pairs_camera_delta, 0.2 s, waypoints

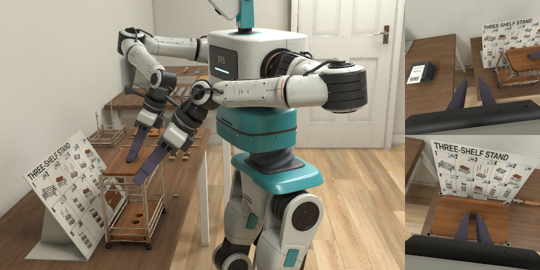R -215 66 1379, -40 85 33, 11 -32 94, 18. L -149 99 1092, -61 73 30, 10 -31 95, 32. Base. Camera 729, -4 -95 -31

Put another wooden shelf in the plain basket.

R: position x=+0 y=+5 z=+2 grip=-7 | L: position x=+0 y=+0 z=+0 | base forward=+0 left=+0 turn_left=+0.0
